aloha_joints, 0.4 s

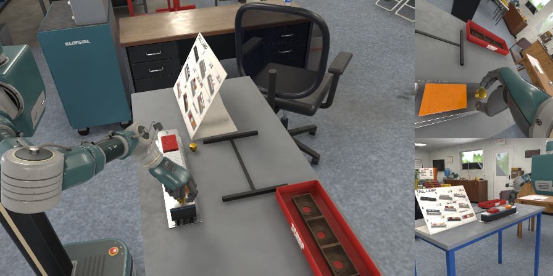R joints 103 55 -125 122 44 -72 106, 505 -212 93, 0 -1 -100, 90 -43 0, 38, tips 15 20 124, 24 73 125, 6 73 125, -10 40 61, -22 39 55. Torso joints 728. Base. Camera 548 -891 828, 5 78 -62, 99 -11 -5
[1.796, 0.956, -2.178, 2.126, 0.768, -1.259, 1.852, 0.40, 0.015, 0.020, 0.124, 0.024, 0.073, 0.125, 0.006, 0.073, 0.125, -0.010, 0.040, 0.061, -0.022, 0.039, 0.055, 0.728, 0.000, 0.000, 0.000]

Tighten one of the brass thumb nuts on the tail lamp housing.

[1.835, 1.164, -2.216, 2.066, 0.913, -0.687, 0.920, 0.40, 0.015, 0.019, 0.124, 0.023, 0.073, 0.125, 0.006, 0.073, 0.126, -0.010, 0.041, 0.065, -0.021, 0.039, 0.058, 0.729, 0.000, 0.000, 0.000]
